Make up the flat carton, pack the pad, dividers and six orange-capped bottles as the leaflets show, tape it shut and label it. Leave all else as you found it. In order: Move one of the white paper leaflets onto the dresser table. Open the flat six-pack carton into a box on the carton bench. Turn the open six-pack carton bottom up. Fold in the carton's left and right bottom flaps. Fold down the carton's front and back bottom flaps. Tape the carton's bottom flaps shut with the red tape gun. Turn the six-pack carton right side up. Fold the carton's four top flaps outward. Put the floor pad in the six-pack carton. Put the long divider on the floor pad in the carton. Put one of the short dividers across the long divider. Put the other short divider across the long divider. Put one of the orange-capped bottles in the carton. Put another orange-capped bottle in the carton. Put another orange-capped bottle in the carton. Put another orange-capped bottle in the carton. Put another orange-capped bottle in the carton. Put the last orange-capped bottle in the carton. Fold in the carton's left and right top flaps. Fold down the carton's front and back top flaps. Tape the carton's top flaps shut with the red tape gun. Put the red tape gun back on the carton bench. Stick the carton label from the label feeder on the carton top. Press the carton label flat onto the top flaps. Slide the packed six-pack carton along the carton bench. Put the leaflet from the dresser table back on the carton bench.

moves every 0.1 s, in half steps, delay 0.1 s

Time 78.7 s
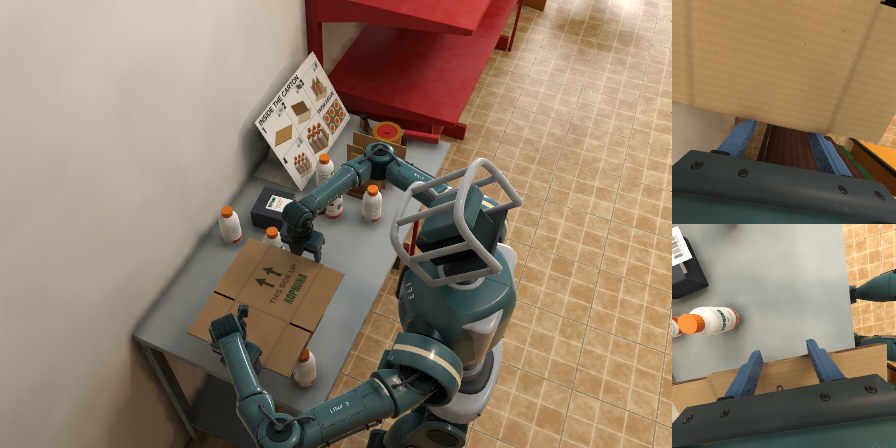C552 R474849497505599514591501459061e525800542 L438855417504600509591500458072e470789346

B496498500
B495497500
B494497500
B493497500
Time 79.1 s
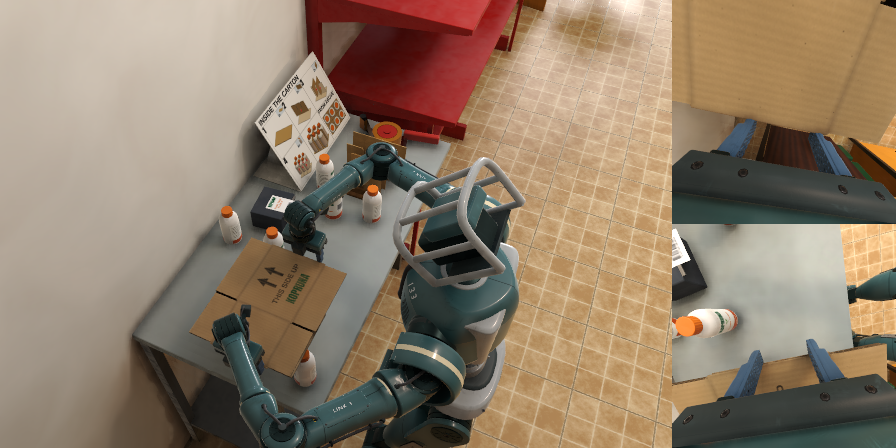C552 R476849498505599514591501459061e527800542 L440855417504600509591500458072e472789346

B492496500
B491496500
B490496500
B490496500
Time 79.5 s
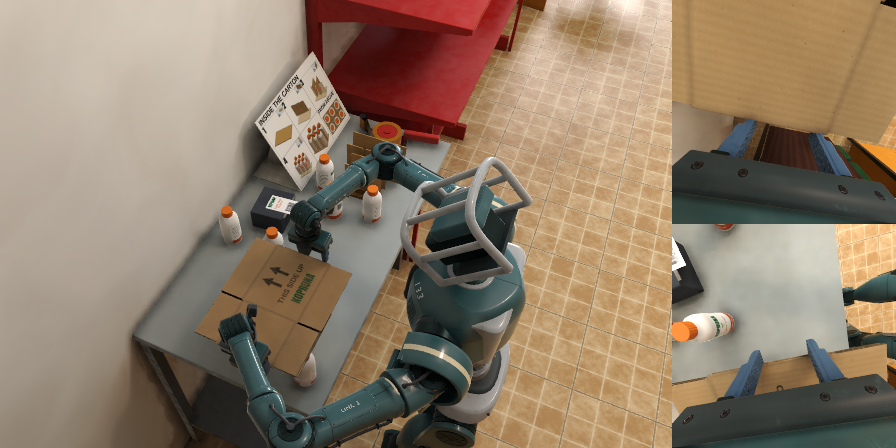C552 R480849498505599514591501459061e531800542 L444855417504600509591500458072e476789346

B491495500
B491495500
B491496500
B491497500
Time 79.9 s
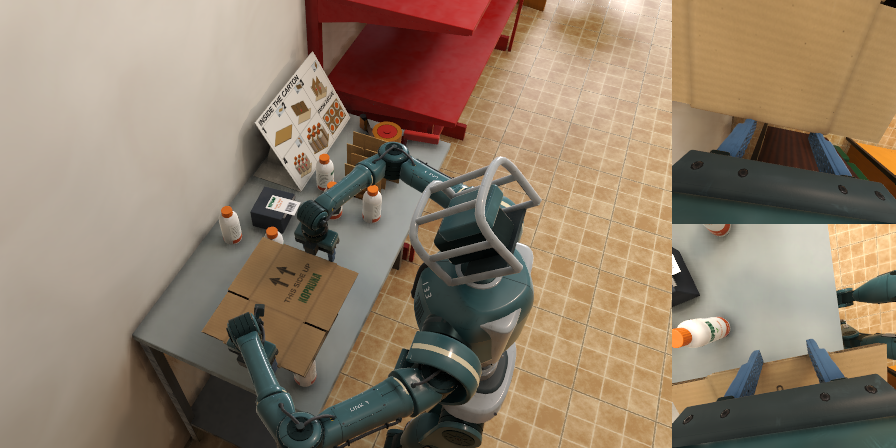C552 R485849498505599514591501459061e535800543 L448855417504600509591500458072e481789347

B493497500
B494497500
B495497500
B496498500
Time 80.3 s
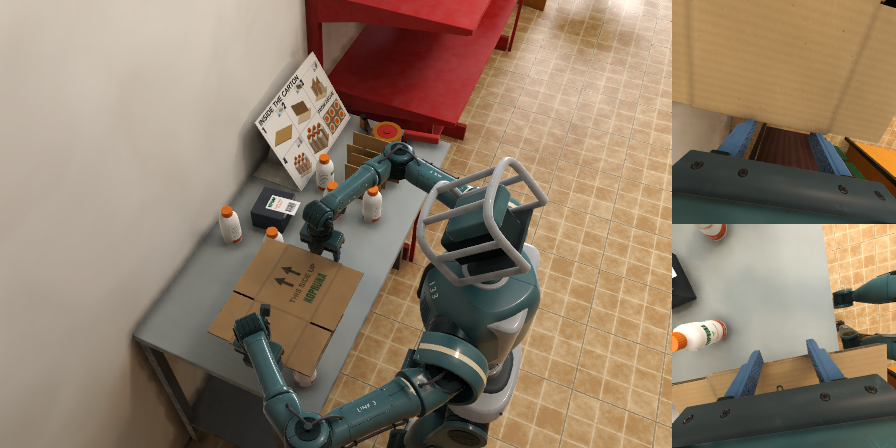C552 R488849498505599514591501459061e539800543 L451855417504600509591500458072e484789347

hold
hold
B499500500
B498499500
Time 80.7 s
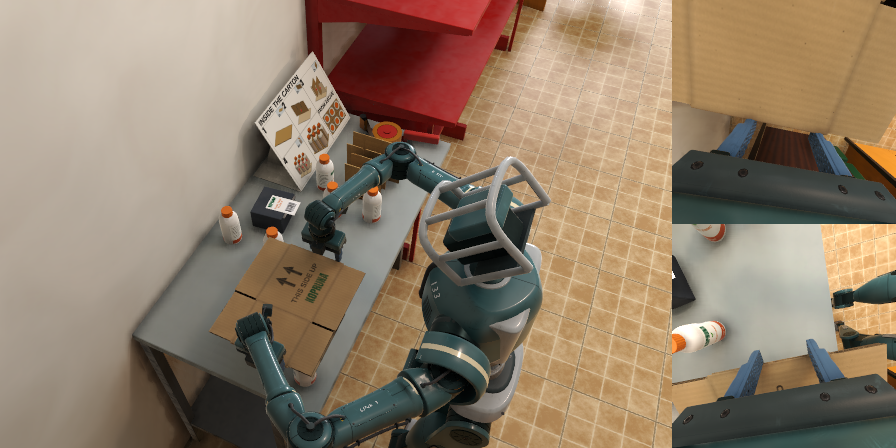C552 R488849498505599514591501459061e539800543 L452855417504600509591500458072e484789347

B496498500
B495497500
B493497500
B493497500
